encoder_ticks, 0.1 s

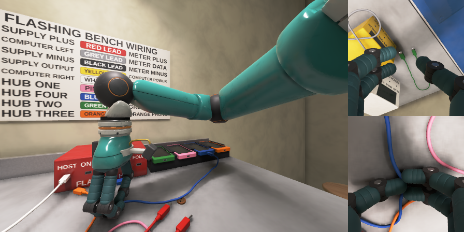R joints 81 59 -56 124 79 -96 -50, 407 -146 3, 0 0 -100, -64 77 0, 0, tips 0 -8 129, 12 4 130, -12 4 130. L joints 102 129 -57 127 -68 91 144, 336 436 235, 19 9 -98, -44 90 0, 24, tips 0 21 146, 12 -20 147, -12 -20 147. Torso joints 405. Base. Head -45 0. Camera 162 -64 186, 71 -71 0, -71 -71 0
2972,2717,1411,3454,2948,950,1483,0,0,-8,129,12,4,130,-12,4,130,3213,3520,1394,3497,1275,3085,3688,24,0,21,146,12,-20,147,-12,-20,147,405,0,0,2048,1536,2048

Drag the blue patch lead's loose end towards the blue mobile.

2984,2722,1422,3464,2969,938,1492,1,0,0,124,12,-2,127,-12,-2,127,3213,3520,1394,3497,1275,3085,3688,24,0,21,146,12,-19,147,-12,-20,147,405,0,0,2048,1536,2048
